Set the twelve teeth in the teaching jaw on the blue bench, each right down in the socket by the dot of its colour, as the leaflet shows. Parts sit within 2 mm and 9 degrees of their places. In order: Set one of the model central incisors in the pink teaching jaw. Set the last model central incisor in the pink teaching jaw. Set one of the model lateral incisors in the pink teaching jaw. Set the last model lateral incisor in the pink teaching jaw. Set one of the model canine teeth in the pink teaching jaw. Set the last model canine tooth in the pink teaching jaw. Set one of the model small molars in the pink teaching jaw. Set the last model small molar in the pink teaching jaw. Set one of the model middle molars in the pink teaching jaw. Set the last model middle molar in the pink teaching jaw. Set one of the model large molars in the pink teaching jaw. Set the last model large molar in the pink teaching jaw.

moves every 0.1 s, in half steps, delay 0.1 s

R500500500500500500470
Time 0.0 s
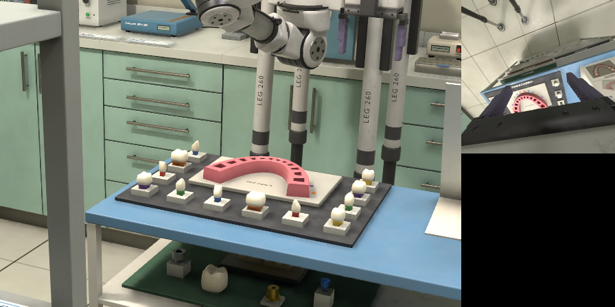C519 R576581644500600500588500453110e496557666

R495500496
R486502489500498500500e489494513
R468506475500494500500e477492524
R450512460500492500500e466494533
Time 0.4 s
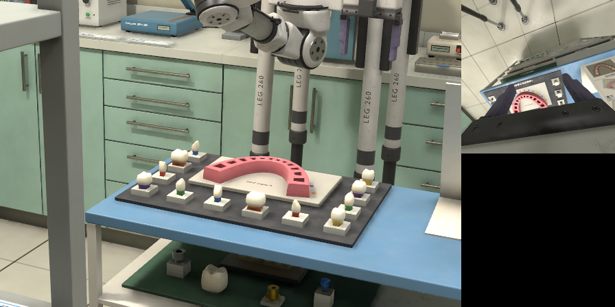C519 R574582643500600500589500454087e495557666

R430522443500490500500e461498539
R414528429500486500500e459514533
R404532422500486500500e460512536
R403536421500484500500e465516530
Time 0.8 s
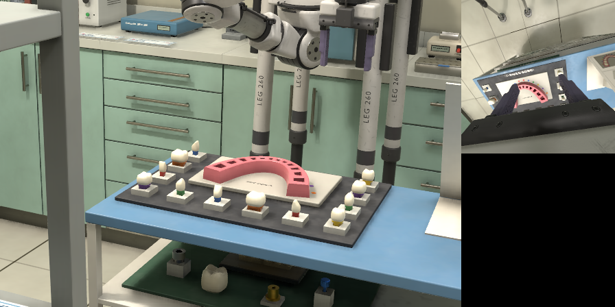C519 R560586631500600501592500462080e488557673

R403536421497484501500e472522520
R404536422498484499500e479518516
R411534427500486500500e486504515
R422530437499488502500e492506507
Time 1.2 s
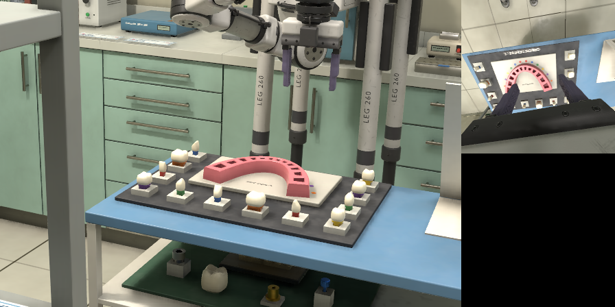C519 R538594614501600501596500473080e481561679

R441524451497492501500e496510500
R460518467497494501500e497514496
R479508483
hold
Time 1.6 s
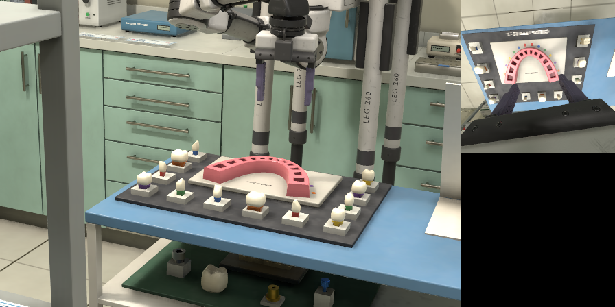C519 R529598607500600500597500478080e480563679

R499500497
hold
R500500500
R501500498500500500460
R502502492500502500460
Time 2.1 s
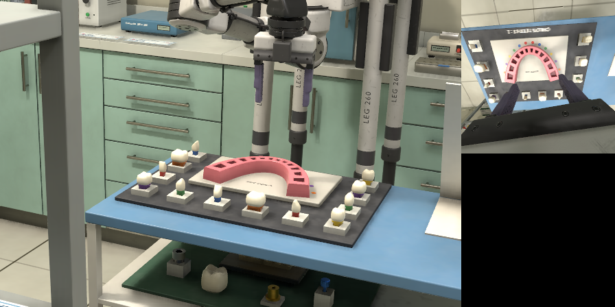C519 R529598606500600500597500478080e480563679

R503506481502502501460
R505516462502504501500
R508528444500506500466
R509542427500508500500
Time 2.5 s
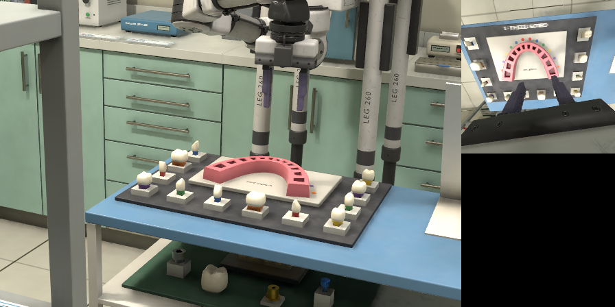C519 R530600601500600501597500476046e483564675

R511552419500510500500
R512560412500510500500
R511562410498510499500
R511564410498510499500
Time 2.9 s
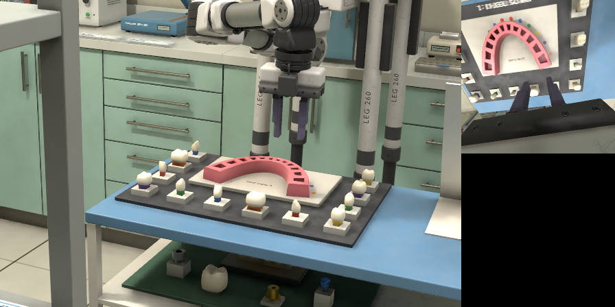C519 R532610584500600501595501469033e491568665

R511560414499510502500
R511556423499510502500
R509546436497508501500
R504536455
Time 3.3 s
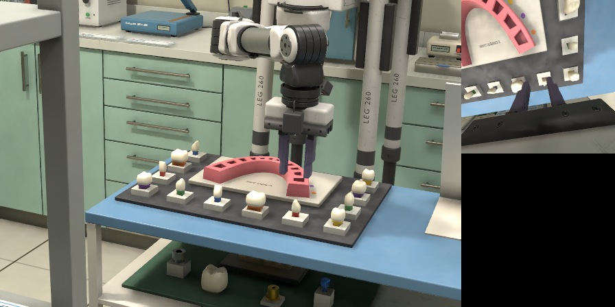C519 R534623567500600502593501462033e508576651

R502522472497502501500
R502510487
hold
R500500500500500500500
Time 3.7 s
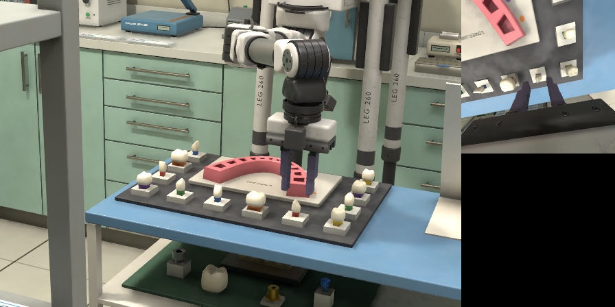C519 R534626563499600501592501461033e511578649

hold
hold
R501508498
R500522496
R500534496
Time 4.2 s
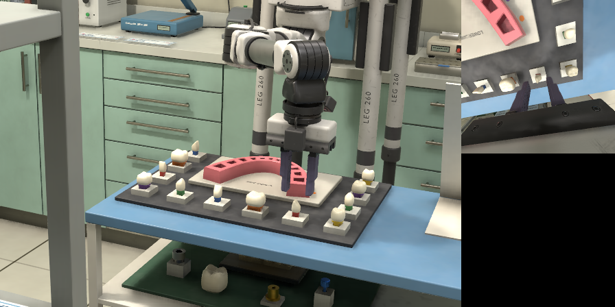C519 R534627563500600501592501461033e511578649

R499538497
R500532500
R499526502
R500516500
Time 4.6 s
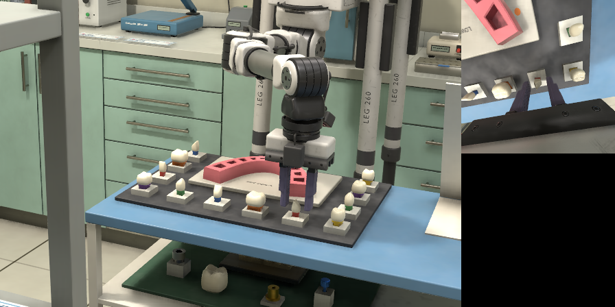C519 R534634562500600501592501462033e511581649

hold
hold
R500500500500500500476
hold
hold
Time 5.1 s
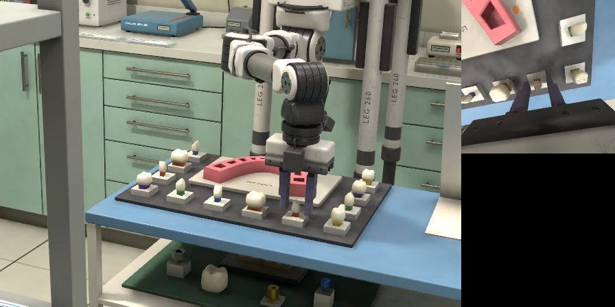C519 R534635562500600501592501462033e511582649

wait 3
R500500500500500500495
hold
hold
R500480500
R499458502
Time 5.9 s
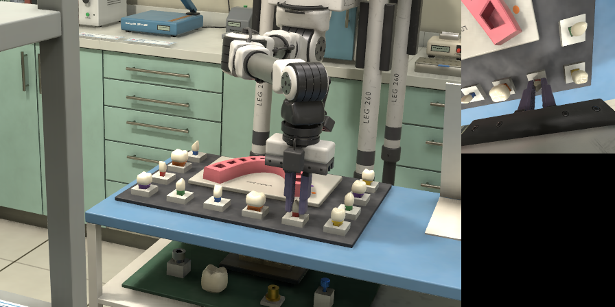C519 R534635562500600501592501462013e511582649

R500434509500508500500
R501428521500518500500
R497438538500534500500
R493460559500550500500
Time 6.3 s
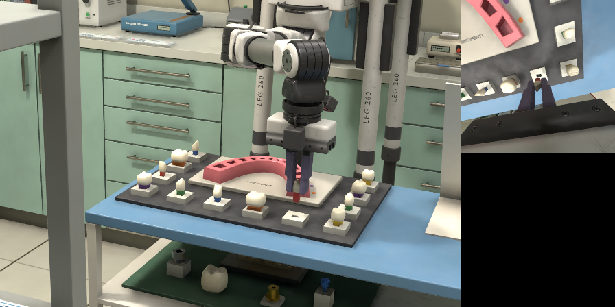C519 R534624564500600501590501456013e510577650

R494480577501568498500
R493492588501580498500
R491498596503584499500
R492500598502586501500
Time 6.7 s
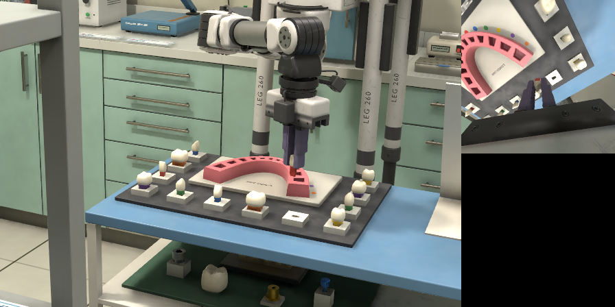C519 R533619578500600500563500423013e496572660

R492502598502588501500
R492502598500588500500
R492500598501586498500
R493500597501584498500
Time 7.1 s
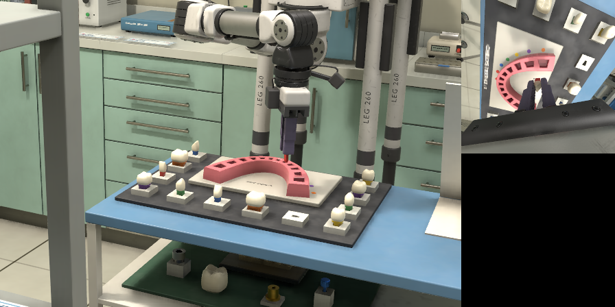C519 R531619598499600500508500400013e483568673

R494500586501576498500
R496500572500564500500
R498500550500546500500
R498502532500528500500
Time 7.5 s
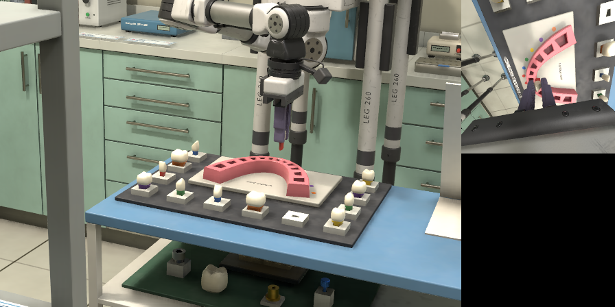C519 R530619615500600500457500410013e475563687

R497502514501514498500
hold
hold
hold
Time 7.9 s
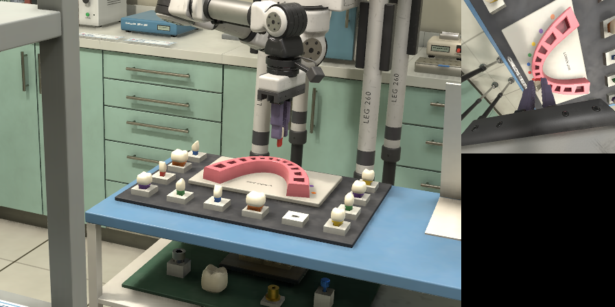C519 R530619620500600500445500416013e473562690

R502508501
R502518501500498500500
R502528501
R500532500
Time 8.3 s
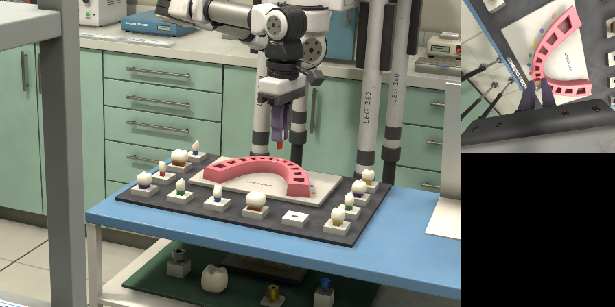C519 R530621620500600500446500416013e473563690

R500532500
R500528500
R500524500
R500520500
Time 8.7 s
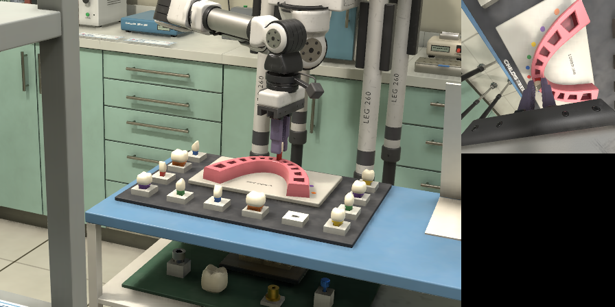C519 R530628620500600500446500416013e472566689

R500516500
R500510500
R500506500
hold
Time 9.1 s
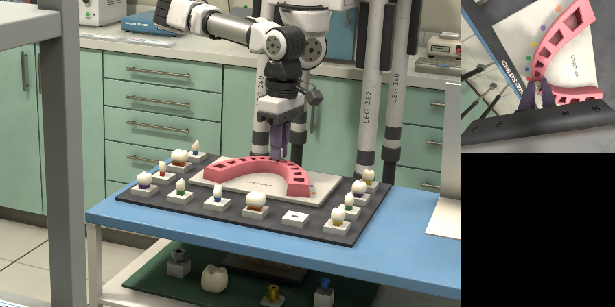C519 R530630620500600500446500416013e472567689

hold
R498502499500500500514
R500502500500500500511
hold
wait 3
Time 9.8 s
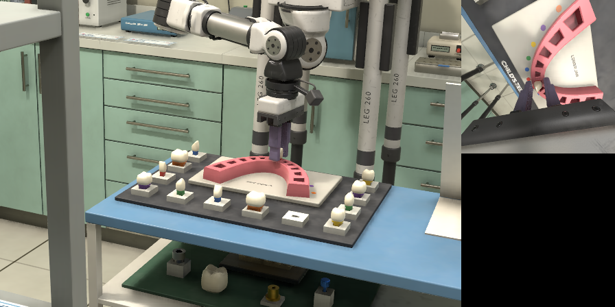C519 R530630620500600500446500416024e472567689

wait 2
R498488499
R498474499
R496462498
R490460497500500500508
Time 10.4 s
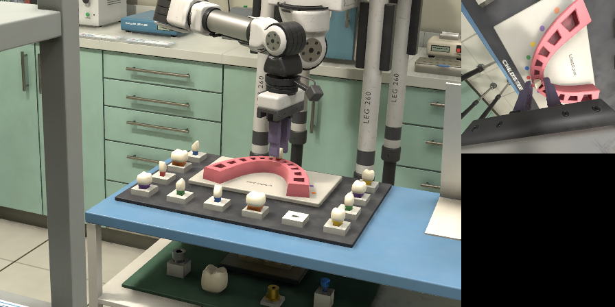C519 R530627620500600500446500416024e472566690

R470468494500498500500
R444480491502494501500
R415492487502492501500
R393498483500490500500
